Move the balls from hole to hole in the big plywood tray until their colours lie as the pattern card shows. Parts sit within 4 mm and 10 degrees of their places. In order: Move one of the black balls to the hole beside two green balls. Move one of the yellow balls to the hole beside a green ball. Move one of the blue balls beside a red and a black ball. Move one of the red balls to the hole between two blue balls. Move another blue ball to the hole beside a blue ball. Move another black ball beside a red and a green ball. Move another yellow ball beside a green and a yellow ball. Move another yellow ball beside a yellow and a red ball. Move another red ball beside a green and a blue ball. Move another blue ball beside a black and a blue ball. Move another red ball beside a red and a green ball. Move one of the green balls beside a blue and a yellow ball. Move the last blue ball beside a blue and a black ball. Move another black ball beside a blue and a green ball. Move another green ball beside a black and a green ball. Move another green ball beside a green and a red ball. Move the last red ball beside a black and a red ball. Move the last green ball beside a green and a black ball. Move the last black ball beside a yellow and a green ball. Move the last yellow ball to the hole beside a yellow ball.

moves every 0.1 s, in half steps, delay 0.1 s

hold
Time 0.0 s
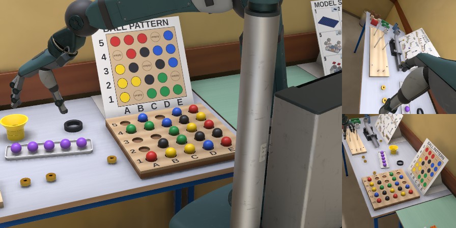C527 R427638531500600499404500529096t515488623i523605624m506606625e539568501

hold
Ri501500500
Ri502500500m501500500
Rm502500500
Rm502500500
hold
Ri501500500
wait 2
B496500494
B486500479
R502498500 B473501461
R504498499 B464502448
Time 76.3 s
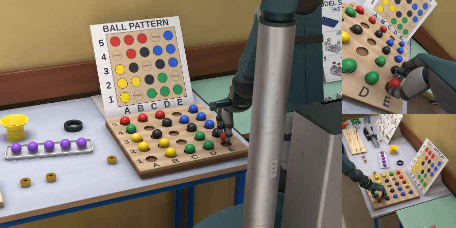C527 R537688594499600503481497598024t515527625i524565626m507566625e558571507

R407482536500480500500
R396492541500480500500
R392498542500482500500
R392500540500482502500
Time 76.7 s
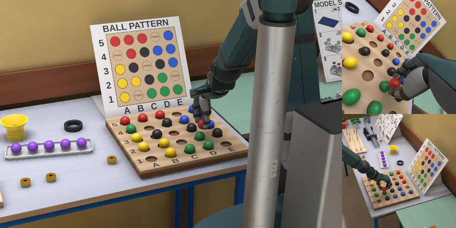C527 R520683602500600502469498595024t515528625i524565626m507566625e553573512

R392502540500484502500
R392506540500484502500
R397512538500486502500
R418528530500490502500
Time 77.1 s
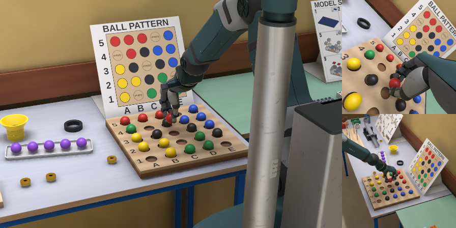C527 R497684611499600502457498590024t515528625i524565626m507566625e544579522

R443542519502492502500
R469542508t502508498
R490532502
R500516500
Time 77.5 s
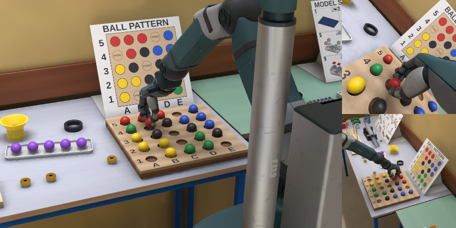C527 R485691616499600502451498587024t515527625i524565626m507566625e536586530

R500506500
hold
hold
Rt501506499i500495499m500498499
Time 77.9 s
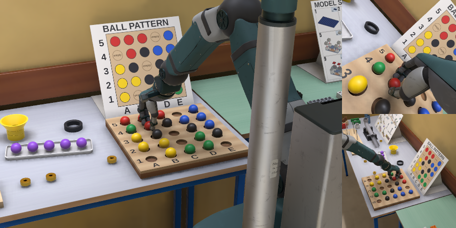C527 R484693616499600502452497587024t515527625i524565626m507566625e536587531

R500502500t500502500i500498500m500499500
R500500500t500499500i500501500m500501500
R500496500t500497500i499504500m500504500
R500488500t500495500i499506500m500506500
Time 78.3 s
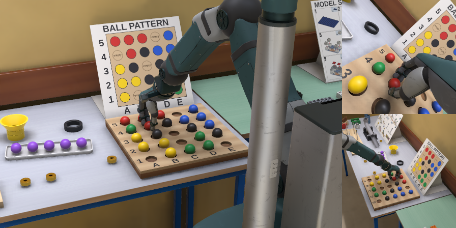C527 R484693616499600503452497587026t515526625i524566626m507567626e536587531

R498478498t500492499i500510499m500508500
R484470493500498500500t500494499i500507499m500505500
R469466488500494500500t500497500i500503499
R456476482500490500500
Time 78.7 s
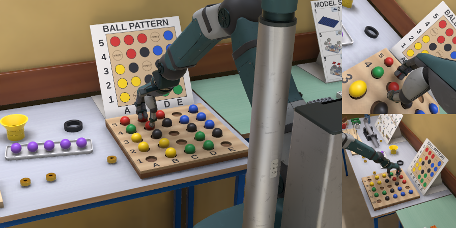C527 R482688615498600502450497587041t515519624i524575625m507574625e536585529

R449490477500490500500
R455506480498492500500
R469512488500494500500
R482508493
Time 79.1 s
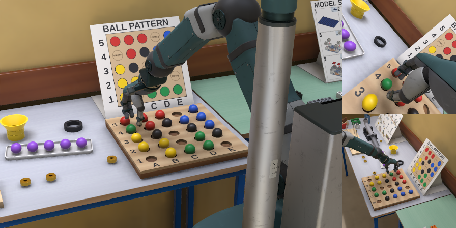C527 R473687611499600502445498583041t515519625i524575625m507574625e533585527

R493502497
hold
hold
R500520500t500507500i500495500m500495500
R500536498
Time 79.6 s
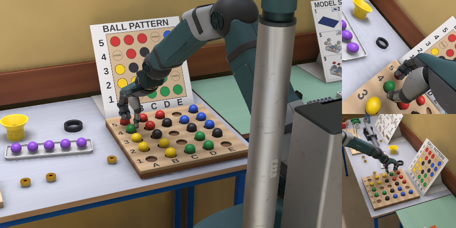C527 R471687611498600502444497583041t515519625i524575625m507574625e532586527

R500532500t500507500m500495500
R500516500500500500500t500506500i500495500m500495500
Rt500505500m500495500
Rt500505500i500495500m500494500
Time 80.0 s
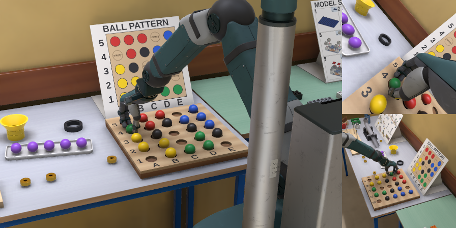C527 R471693611499600502444497583028t515526625i524569625m507569625e531588529

Rt500500499i500498500m500500499
Rt500506499m500498499
R500500500t501509497i500498499m500497498
R500496500
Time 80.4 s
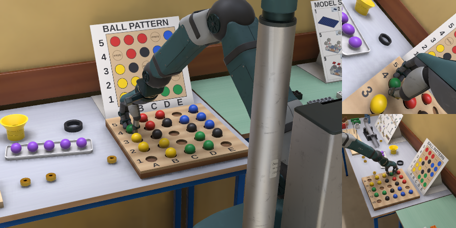C527 R471693611499600502444497583026t515527625i524567626m507567625e531588529

R500486500i499497499m500495499
R504474499
R522460496500502500500t500507499
R545454489500506500500
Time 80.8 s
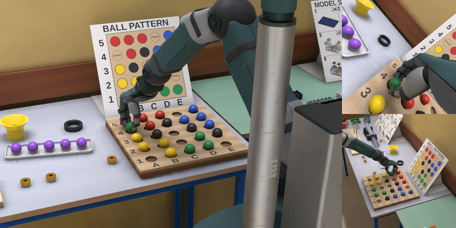C527 R472691610499600502444497583024t516528624i524567625m507567626e532587528

R574466481500510500500
R595482475500514500500
R605492475500516500500
R609496475498516498500
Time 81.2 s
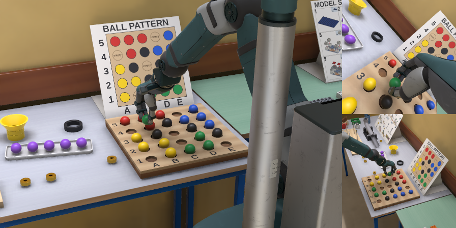C527 R486684607498600503450497587024t515528625i523567625m507567626e540579521

R609500475498518498500
R611502474500518498500
R613500476500520498500
R611500476500520498500
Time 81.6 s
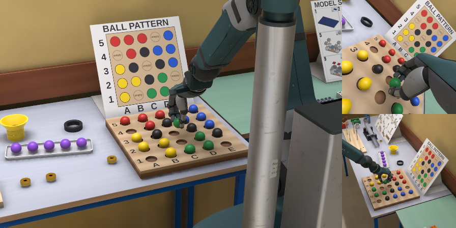C527 R509683601499600503462497592024t515528625i523567625m507567626e550573513

R610506477500522498500
R606514477500522498500
R588530481498518498500
R563542488498514498500
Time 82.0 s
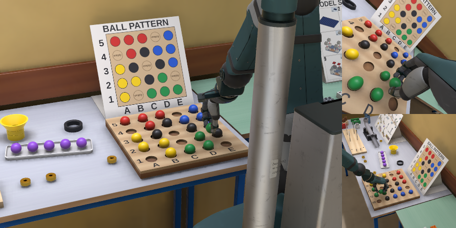C527 R531684595499600503477497597024t515528625i523567625m507567626e557570506

R534540495
R514530499
R506516501
hold
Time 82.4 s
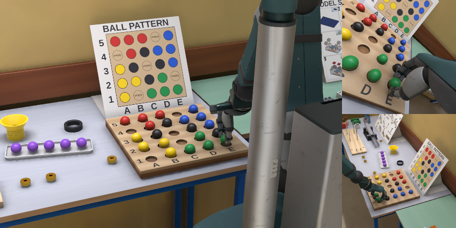C527 R539692593499600502483498598024t515528625i523567625m507567626e557572510

hold
hold
R500502500t500506499i500498500m499497499
Rt500502500i500499500m500499500
R500500500t500499500i500501500m500501500
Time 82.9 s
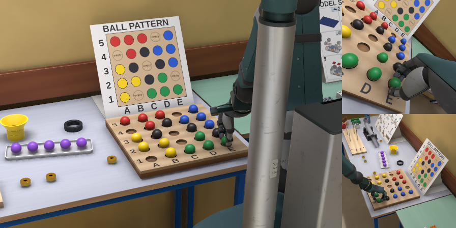C527 R539693593500600502483498598024t515528625i523567625m507567626e557572511

R500496500t500497500i500503500m501503500
R500488500t500495500i500505500m500505500
R498478502t500491500i500508500m500508500
R493468516t500494500i500504500m500505500
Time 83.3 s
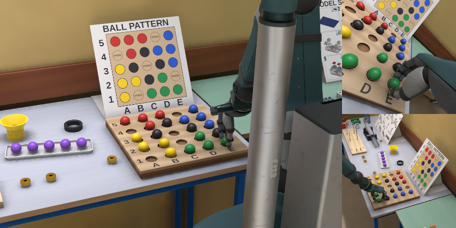C527 R539692593500600502483498598030t515525625i524570625m507570626e558571510

R488466533500498500500i500502500m500502499
R481478547t500499499
R478494553500498500500
R482506544502498500500
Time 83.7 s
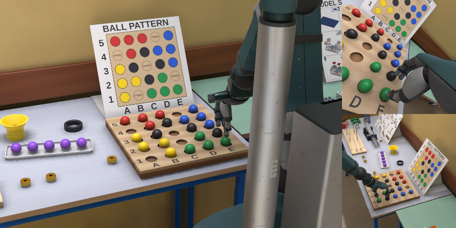C527 R537686599500600502482498598040t515519625i524574625m507574625e557571510

R487510529502498500500
R492506514
hold
hold
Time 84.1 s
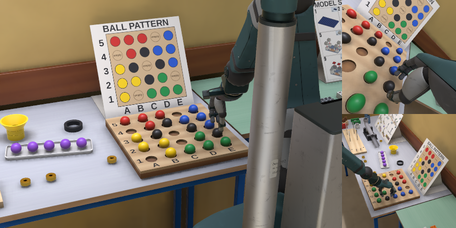C527 R534687606500600502480498598041t515519624i524574625m507574625e556574516

hold
R500520500t500504500i500495500m500495500
R500538500
R500532500t500504500i500495500
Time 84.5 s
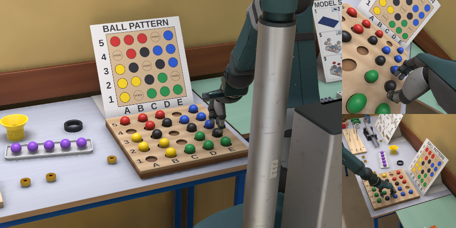C527 R534690606500600502480498598037t515520624i524572626m507572625e556574517

R500516500t500504500i500494500m500495500
Ri500495500
R500502500t500503500i500494500m500495500
Rt500504500i500494500m500495500
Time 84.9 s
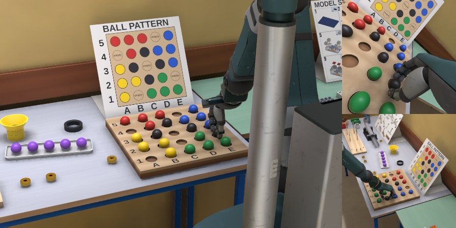C527 R534693607500600502480498598027t515524624i524566626m507566625e555576520

Rt500499500i500499500m500495500
R500498500t500503499i500498499m500500499
R500496500t500507499i499497499m499499499
R500488500i500498499m499500499
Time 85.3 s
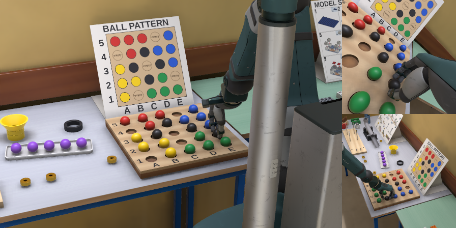C527 R534693606500600502480498598026t515524624i524563626m507564625e555576520

R498478498t500506499
R486464492500496500500t501505499i500497499m500498499
R469458486500492500500
R442464477500486500500
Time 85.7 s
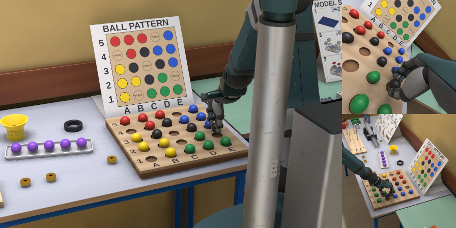C527 R532687605500600503478497598024t515525624i524564625m506565625e555574516

R422478468500482500500
R413498464500480500500
R415514464500480500500t500506499i499496499m500497500
R433532470498484500500t500507499
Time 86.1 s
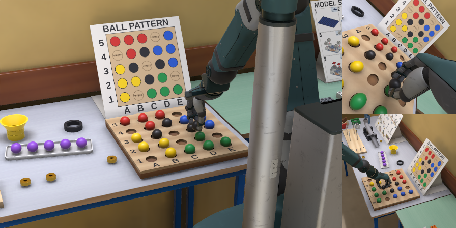C527 R516684599499600503465497594024t515525624i524564625m506565625e553572511

R455542480498490500500
R476538490i499496499m500497499
R491526496
R498512498
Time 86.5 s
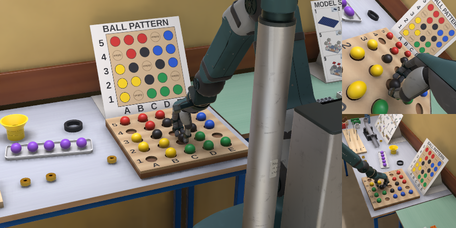C527 R508692596499600502459498591024t515525624i524564625m506565625e548575515

hold
hold
hold
R500502500t500503499i500498499m500499499
Rt500501500i500499500m500499500
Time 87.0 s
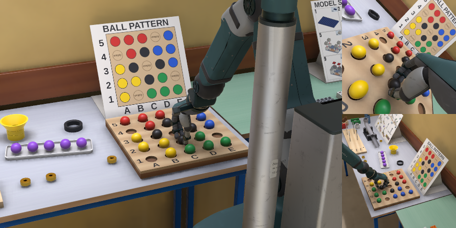C527 R508693595499600502460498591024t515525625i524564625m506565625e548575516

R500500500t500498500i500502500m500502500
R500496500t500496500i500505500m500505500
R500484500t500492500i500511500m500510500
R497472494500498500500t500494500
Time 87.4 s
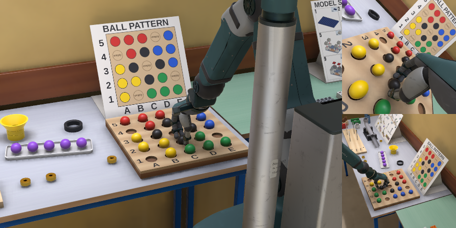C527 R508693595499600502460498591030t515522625i524567625m506568625e548575516

R489466474500494500500t500498500i500506500m500505500
R480468451500490500500
R475480434500488500500
R470494430500486500500
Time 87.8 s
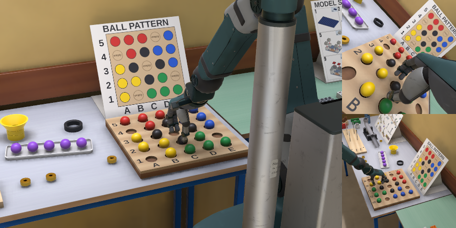C527 R505686588499600502455497589041t515519625i524575625m506575625e550572509

R475506444500488500500
R482512461500492500500
R488510478
hold
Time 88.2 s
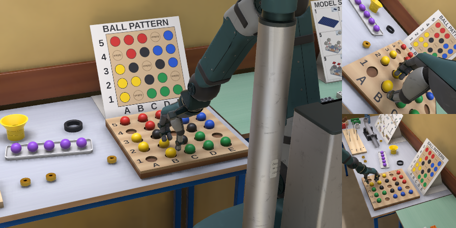C527 R501687578499600503448497585041t515519625i524575625m506575625e550570503

hold
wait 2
R500500500500500500500
R500510500t500507500i500495500m500495500
R500528500
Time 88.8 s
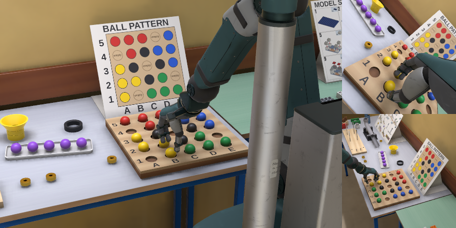C527 R501687577499600502448497585041t515519625i524575625m506575625e550570503

R500534500t500507500i500495500m500495500
R500524500t500505500i500495500m500495500
R500510500t500505500i500495500m500495500
Rt500505500i500495500m500495500
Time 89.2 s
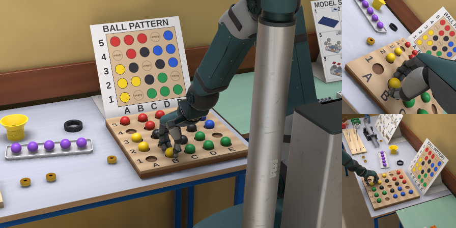C527 R500693577499600502448497585028t515526625i524569625m506569625e548572507

Rt500502500i500499500m500499500
Rt501506498i499498499m500498499
Rt501508498
R500500500t501509498i499496499m500495499
